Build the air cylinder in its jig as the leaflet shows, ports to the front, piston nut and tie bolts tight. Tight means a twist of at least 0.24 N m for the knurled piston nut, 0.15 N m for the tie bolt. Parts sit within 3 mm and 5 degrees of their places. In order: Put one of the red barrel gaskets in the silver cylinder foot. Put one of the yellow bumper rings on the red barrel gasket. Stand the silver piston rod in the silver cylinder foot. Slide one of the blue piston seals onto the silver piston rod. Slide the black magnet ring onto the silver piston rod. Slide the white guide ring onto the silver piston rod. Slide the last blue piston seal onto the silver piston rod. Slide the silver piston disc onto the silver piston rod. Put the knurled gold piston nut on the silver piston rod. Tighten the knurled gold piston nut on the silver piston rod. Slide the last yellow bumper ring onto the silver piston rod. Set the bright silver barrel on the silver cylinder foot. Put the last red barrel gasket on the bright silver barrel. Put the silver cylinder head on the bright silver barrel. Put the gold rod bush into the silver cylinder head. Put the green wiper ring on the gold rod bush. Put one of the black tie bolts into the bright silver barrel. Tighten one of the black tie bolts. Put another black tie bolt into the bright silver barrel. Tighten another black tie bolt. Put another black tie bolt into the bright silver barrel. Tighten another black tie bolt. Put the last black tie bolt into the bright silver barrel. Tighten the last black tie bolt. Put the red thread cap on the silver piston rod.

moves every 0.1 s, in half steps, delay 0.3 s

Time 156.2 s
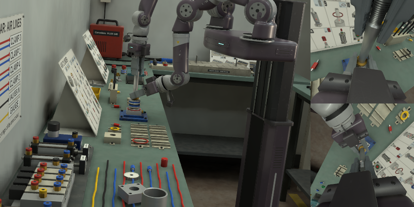C513 R487591761500600500456500410020e516472775 L484615762419547536540500592032e535519740

R503498499499478502500
hold
hold
hold
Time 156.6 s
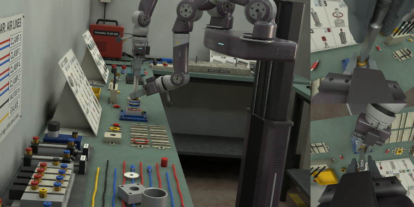C513 R486591761500600500515500401032e516472775 L484615762419547536540500591032e535519740

R503498499500550500500
R503498499500598500500
R503498499500612500500
R503498499500614500500
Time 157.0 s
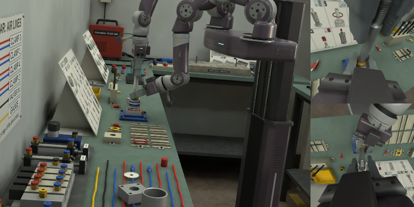C513 R487591761500600500511500401033e516472775 L484615762419547536540500591032e535519740

R503498499500614500500
R503498499500614500500
R503498499500614500500
R503498499500612500500
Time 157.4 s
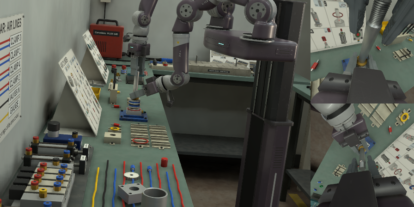C513 R487591761500600500424500435033e516472775 L484615762419547536540500591032e535519740

R503498499500612500500
R503498499500614500500
R504498498500614500500
R504498498501614498500
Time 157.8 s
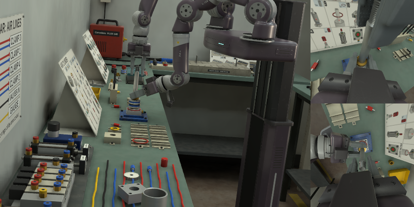C513 R487591761500600500401500517033e516472775 L484615762419547536540500591032e535519740

R503498499501612498500
R503498499500612500500
R503498499500614500500
R503498499500614500500
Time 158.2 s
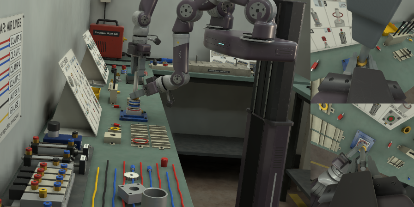C513 R487591761501600500450500587033e516472775 L484615762419547536540500591032e535519740

R503498499500612500500
R503498499500612500500
R503498499500614500500
R502498501502614501500
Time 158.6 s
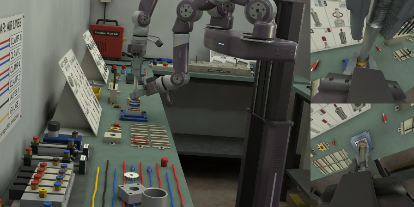C513 R487591761501600500524500597033e516472775 L484615762419547536540500591032e535519740

R502498501502612501500
R501500498500612500500
R502500497500614500500
R503498499500614500500
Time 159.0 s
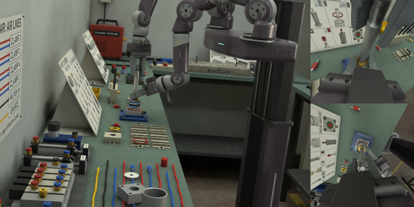C513 R487591761500600500590500543033e516472775 L484615762419547536540500591032e535519740

R503498499502612501500
R503498499502604501500
R503498499500564500500
R503498499500522500500
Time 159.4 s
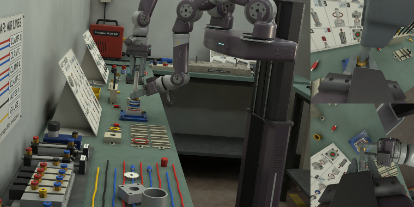C513 R487592761501600500591499458033e516472775 L484615762419547536540500591032e535519740

hold
hold
R503498499500498500468
hold
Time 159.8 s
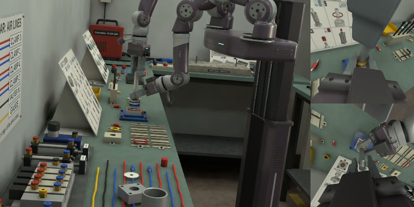C513 R487592761501600500567500426033e516473775 L484615762419547536540500591032e535519740

hold
hold
R501498498499492502500
R503498499499452502500
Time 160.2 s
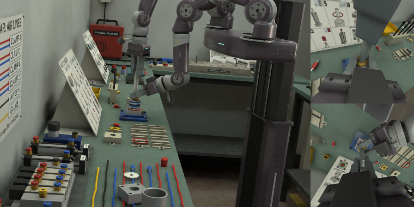C513 R487592761501600500568500426020e516473775 L484615762419547536540500591032e535519740

R503498499500408500500
R503498499500390500500
R503498499500388500500
R503496499500386500500
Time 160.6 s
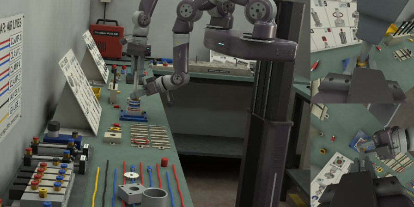C513 R487592761500600500584500447020e516472775 L484615762419547535540500591032e535519740

R503496499498386499500
R503496499498386499500
R503498499500386500500
R501498498499388502500
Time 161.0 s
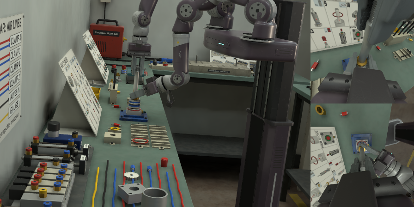C513 R487592761500600500595500531020e516472775 L484615762419547536540500591032e535519740

R501498498498388499500
R501498498500386500500 L502498501
R503498499499386502500
R503498499497386501500
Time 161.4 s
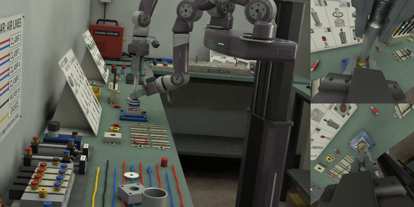C513 R487592761501600500527500596020e516473775 L484615762419547535540500592032e535519740

R503498499498386499500
R502498497500386500500
R504498498499386502500
R504498498497386501500
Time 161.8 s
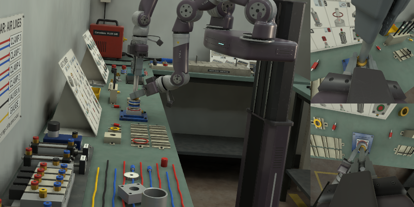C513 R487592761501600500452500588020e516473775 L484615762419547535540500592032e535519740

R504498498498388499500
R504498498498388499500
R504498498498386499500 L502498501
R503498499498386499500
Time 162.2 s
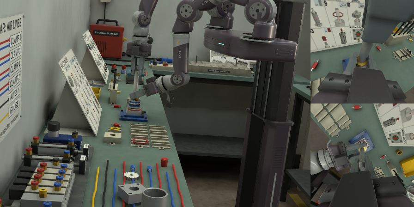C513 R487592761500600500400500508020e516473775 L484615762419547536540500592032e535519740

R503498499498386499500
R504498498500386500500
R504498498499386502500
R504498498497386501500
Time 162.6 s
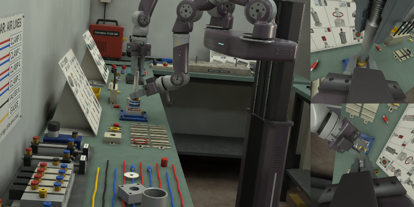C513 R486592761501600500423501437020e516473775 L484615762419547536540500592032e535519740

R503498499498394499514
R503498499500436500513
R503498499499480502500
hold
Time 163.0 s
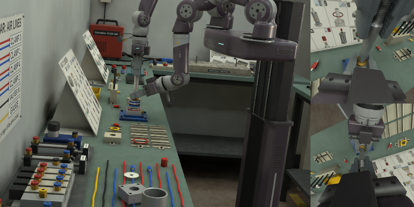C513 R487592761501600501509500400021e516473775 L484615762419547536540500592032e535519740

hold
hold
R503498499500548500500
R503498499500596500500
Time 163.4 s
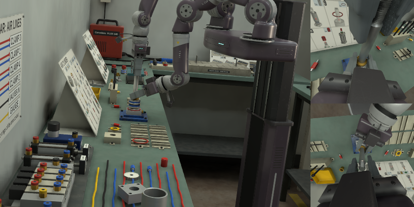C513 R487592761500600500518500402033e516473775 L484615762419547536540500591032e535519740

R503498499500610500500
R503498499500610500500
R503498499500610500500
R503498499500612500500
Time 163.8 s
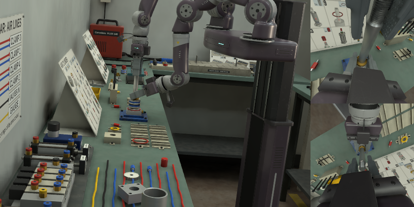C513 R487592761500600500461500408033e516473775 L484615762419547536540500591032e535519740

R503498499501612498500
R503498499501610498500
R503498499502610501500
R503498499502610501500
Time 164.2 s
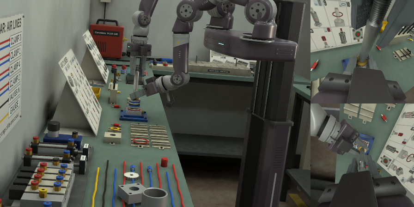C513 R487591761500600500408500460033e516472775 L484615762419547536540500591032e535519740

R504498498500612500500
R503498499500612500500
R503498499500610500500
R501498498500610500500
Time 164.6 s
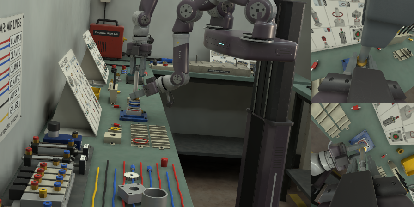C513 R487591761500600500410500543033e517472775 L484615762419547536540500591032e535519740

R501498498500612500500
R503498499500612500500
R504498501500610500500
R503498499500610500500
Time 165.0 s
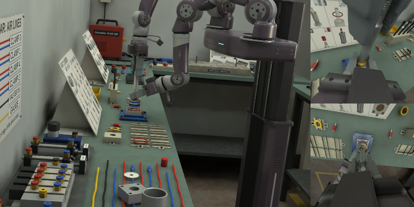C513 R487591761500600500485500599033e516473775 L484615762419547536540500591032e535519740

R502498501500610500500
R502498501500610500500
R503498499500612500500
R503498499500612500500
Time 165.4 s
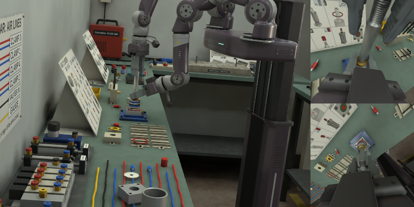C513 R487591761501600500565500576033e516473775 L484615762419547536540500591032e535519740

R503498499502610501500
R503498499502610501500
R503498499500610500500
R501498498500604500500
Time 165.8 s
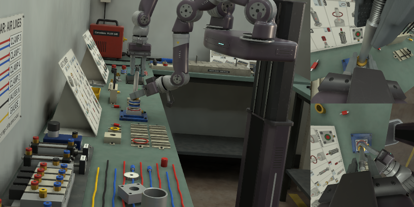C513 R487591761501600500599499511033e516472775 L484615762419547536540500591032e535519740

R501498498500564500500
R503498499
hold
hold
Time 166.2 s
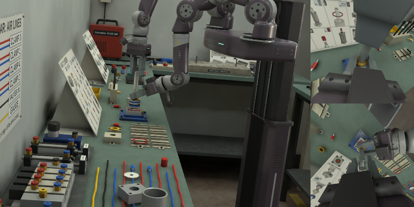C513 R487591761501600500578499438033e516473775 L484615762419547536540500591032e535519740

R503498499500500500468
hold
hold
hold
R503498499500492500500
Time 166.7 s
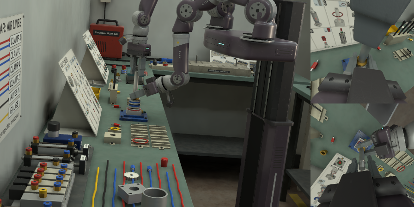C513 R487591761501600500576499435019e516472775 L484615762419547536540500591032e535519740

R503498499500452500500 L502498501
R503498499500410500500
R503498499500394500500
R503498499498390499500 L503498499
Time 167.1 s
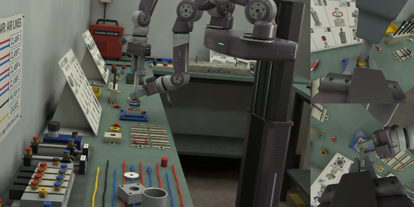C513 R487591761500600500581500441019e516472775 L484615762419547535540500592032e535519740

R503498499498388499500
R503498499498390499500
R503498499498390499500
R503498499498390499500
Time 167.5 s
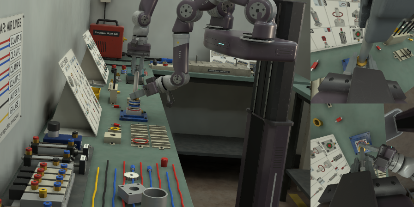C513 R487591761500600500598500519020e516473775 L484615762419547535540500591032e535519740

R503498499500390500500
R503498499499390502500
R503498499499388502500 L502498501
R503498499500388500500
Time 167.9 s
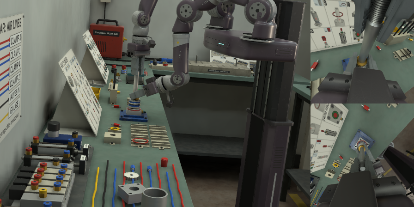C513 R487591761501600500550500586020e516473775 L484615762419547535540500592032e535519740

R504498498500390500500
R504498498498390499500
R504498498498388499500
R504498498498388499500
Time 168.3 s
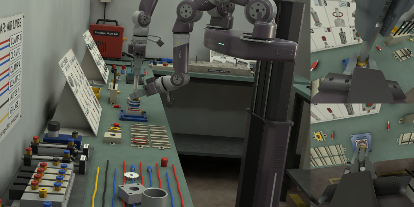C513 R487591761500600500478500597020e517473775 L484615762419547535540500592032e535519740

R504498498497390501500
R504498498497390501500
R503498499498388499500
R503498499499388497500
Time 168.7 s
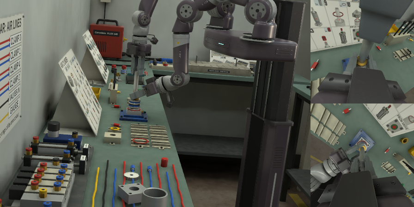C513 R487591761500600501407500538020e517472775 L484615762419547535540500592032e535519740

R503498499500388500500
R503498499499388502500
R504498501500388500500
R502498501500388500500
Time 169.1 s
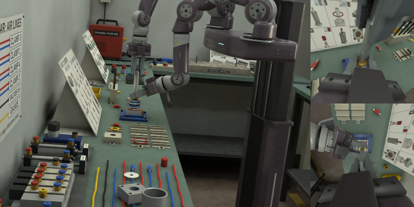C513 R487591761501600500411501455020e517473775 L484615762419547535540500592032e535519740

R502500501500388500500
R503500499500396500500
R503498499500436500500
R501498498500478500500
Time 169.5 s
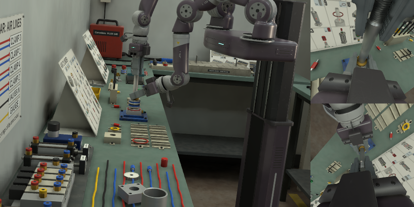C513 R487591761501600500465500406020e517473775 L484615762419547535540500592032e535519740

hold
hold
R503498499499500502515
R501498498499500502511
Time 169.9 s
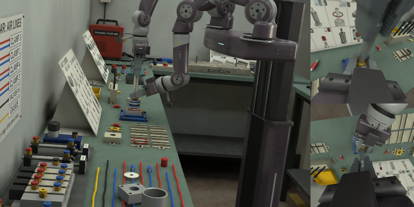C513 R487591761501600500514500401020e517473775 L484615762419547535540500592032e535519740

hold
hold
R504504501
R504530501
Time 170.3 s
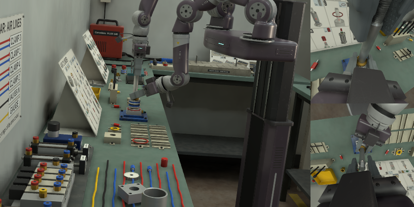C513 R487591761500600500514500401031e517473775 L484615762419547536540500591032e535519740

R504554498
R501552498
R501540498
R502528501
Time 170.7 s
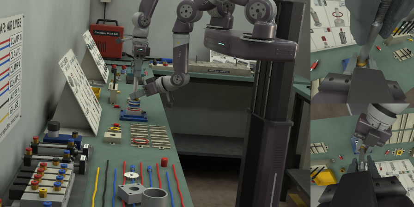C513 R487594761500600500514500401031e516475775 L484615762419547536540500591032e535519740

R503518502
R505516503
R503516502
hold
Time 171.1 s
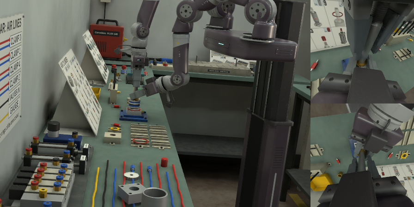C513 R486603761500600500514500401031e512482773 L484615762419547536540500591032e535519740

R503516502499500497470
hold
hold
hold
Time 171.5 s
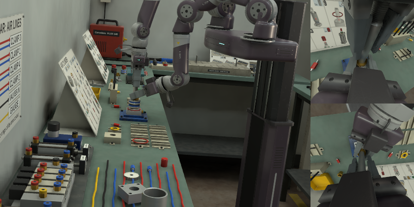C513 R486603761499600500514500401031e512483773 L484615762419547536540500591032e535519740

hold
L503498502500510500500
L503498502500520500500
L503498502500526500500
L505498503500528500500
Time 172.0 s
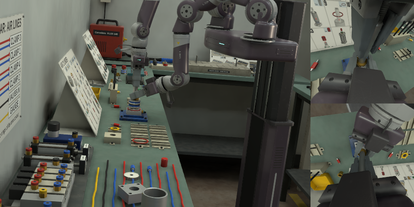C513 R486603761500600500514500401020e512483773 L484615762419547536541500591032e534519739

L505498503500526500500
R504516501498498499520 L503498502500524500516
R504510501 L503498502500516500500
R504504501
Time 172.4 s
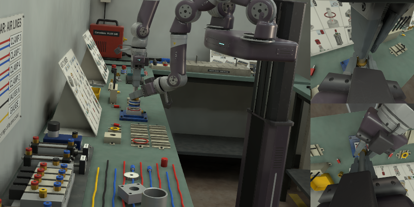C513 R486603761500600500514500401020e512483773 L484615762427547550557500582032e531520731

R504502501
hold
hold
hold
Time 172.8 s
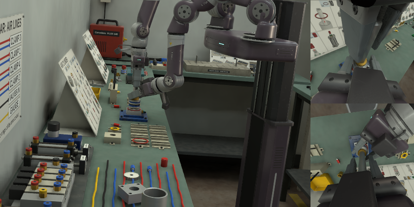C513 R486603761500600500514500401040e512483774 L485615763432547557564500577048e530520728

hold
R503464502 L526492479500498500500
R503426502 L548484457498492499500
R504404501 L546484435498480496500
R506400502502502501500 L530490419496470492500
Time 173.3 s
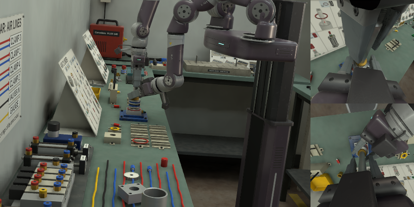C513 R487603761501600500515499401040e513480774 L485615762432547557564500577048e530518727

R505416503500518500500 L498500410492460490500
R504438505499536502500 L467510406492454487503
R501458513499546502500 L450518409494452484500
R503472521499552502504 L447520409496452485494
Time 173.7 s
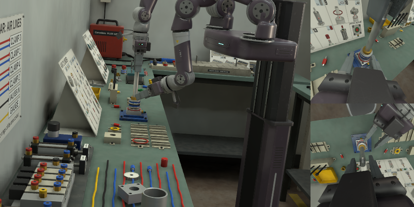C513 R487582761499600499512499401040e521465778 L493612747426552543550500587048e531513722

R506480528498554503500 L451520407496454485500
R508484532496554502500 L456518403497454483500
R508486532496554502500 L456516408498454484500
R508490532498552503500 L456518415499456483500
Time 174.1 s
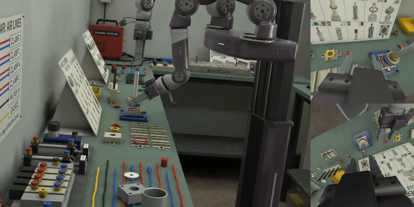C513 R487574765497600498475498403044e526459782 L482616727422561514517499599045e529512718

R508492532498552503500 L465516423500462486500
R508494532496552502500 L476510438501470488500
R509494533496552502500 L488504463500482493500
R509494533496554502500
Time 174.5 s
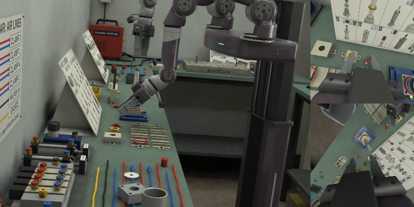C513 R488572772494600497438494422044e528456787 L472621707430570490485500599045e526513712

R509494533496554502500
R508494532496552502505 L503498499
R506494531496552502500
R506492531495552504497
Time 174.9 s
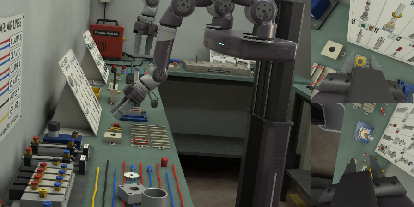C513 R490571778491600497415490449044e530454790 L469622701434573483475500597045e526513711

R506492531493552503500
R507494533493552503500
R507492533494554501500
R508490532494554501500
